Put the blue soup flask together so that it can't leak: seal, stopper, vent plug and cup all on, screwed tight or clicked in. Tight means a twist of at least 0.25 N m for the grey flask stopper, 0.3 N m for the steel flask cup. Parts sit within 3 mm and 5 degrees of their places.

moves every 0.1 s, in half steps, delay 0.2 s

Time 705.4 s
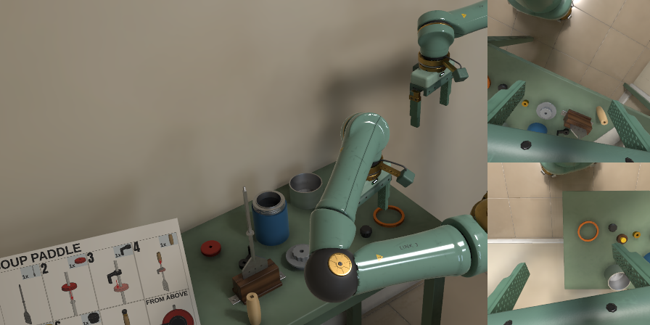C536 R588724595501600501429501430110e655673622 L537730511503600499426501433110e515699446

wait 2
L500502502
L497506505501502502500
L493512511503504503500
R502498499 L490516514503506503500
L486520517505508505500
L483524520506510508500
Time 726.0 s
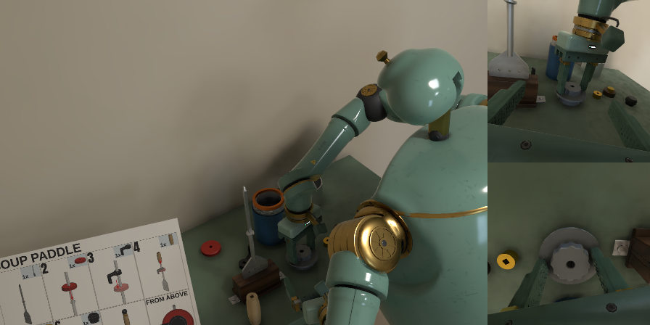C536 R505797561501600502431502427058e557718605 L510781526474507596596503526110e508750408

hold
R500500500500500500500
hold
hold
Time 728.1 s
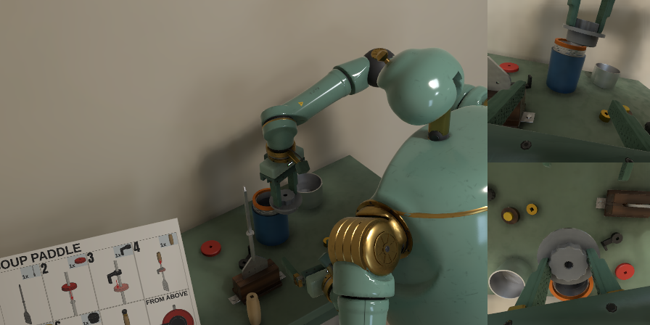C536 R496761575501600500434501425047e560696608 L509782547457508590590503542110e523772426

R468506548500476502500 L481506561497480497500
R480504530502484500500 L475508562497478497500
R490502514502492500500 L473510561497476497500
L475510560498476500500
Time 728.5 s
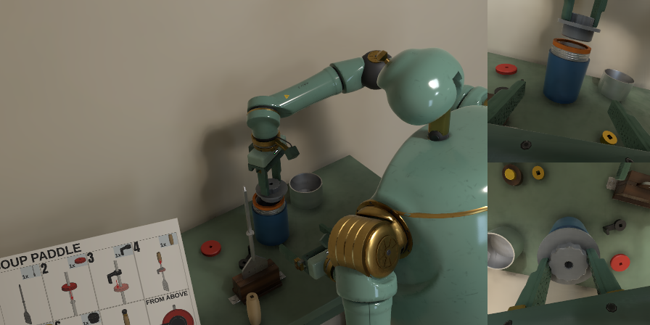C536 R488762586500600501450501414047e558697606 L506783561445510583584503555110e532782443

L483506545498482500500
L487502528499488498500
L493500511499494498500
L500500502500498500500
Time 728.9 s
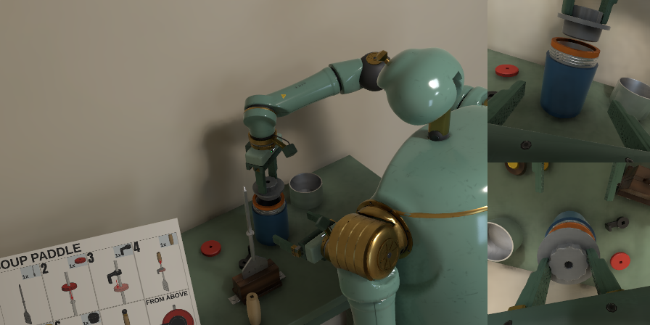C536 R487762588500600501453501412047e557697605 L501785573433512573574503567110e539785461

hold
hold
L490498508
R500500500 L481498518
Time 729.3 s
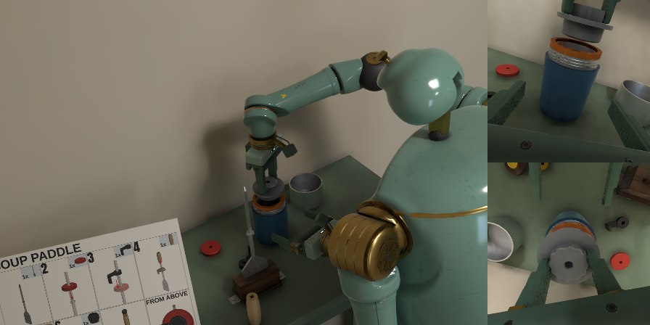C536 R487762588500600501453501412047e557697605 L500785575431512571572503569110e540785464

R498502501 L473498528
R498504501 L468498531500500500496
R498506500 L462498536
R497508497 L463498541
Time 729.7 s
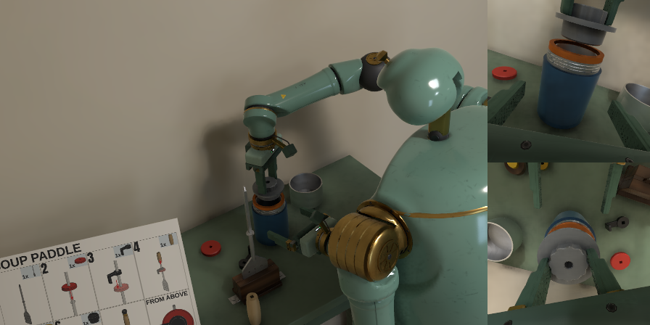C536 R487762588500600501453501412047e557697605 L497785578431512571572503569110e538786467

L463500542
L466500539
R500498500 L474500529
L484498517
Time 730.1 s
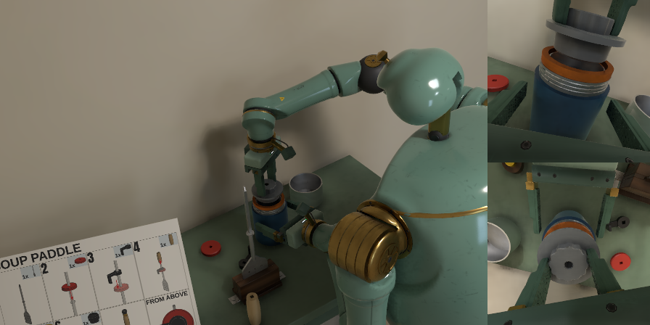C536 R486764588500600501453501412047e556698604 L489785587431512571572503569106e533786476

L492498506
L498500501
hold
L500500500500498500466
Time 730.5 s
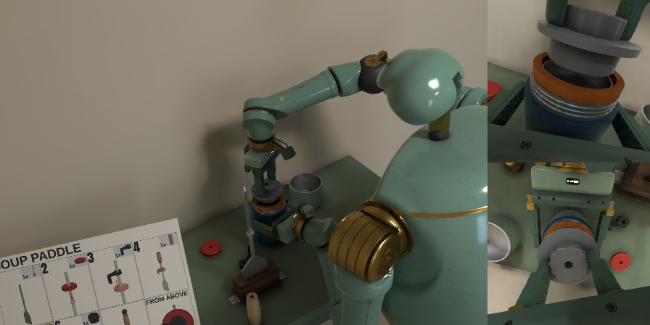C536 R486764588500600501453501412047e556698604 L485785591431512571572503569106e530785480

hold
hold
L502498499
hold
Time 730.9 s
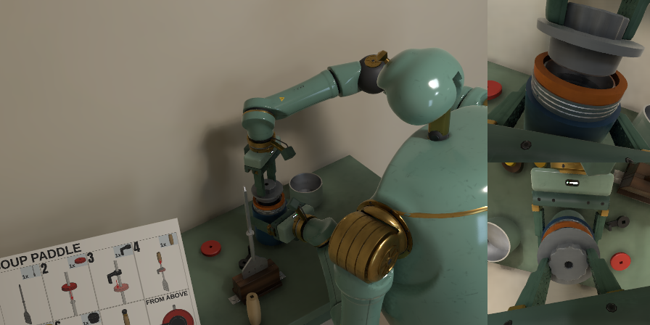C536 R486764588500600501453501412047e556698604 L485785591430512571572503570091e530785481

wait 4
L502496499
hold
hold
hold
R504504499
R507508498
R507508498
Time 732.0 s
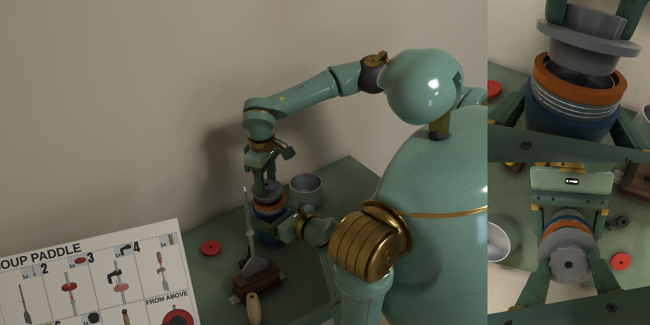C536 R486764588500600501453501412047e556698604 L485785591430512571572503570091e530785480

R502506499
R500508498
R499508498
R500508500
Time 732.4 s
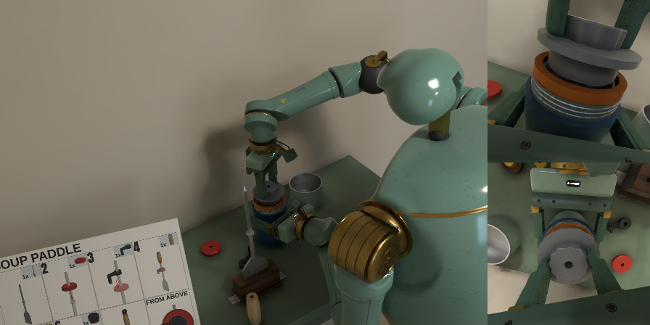C536 R487766588500600501453501412047e557699605 L485785591430512571572503570091e530785481

R502506500
R502506500
R500504500
R500502498
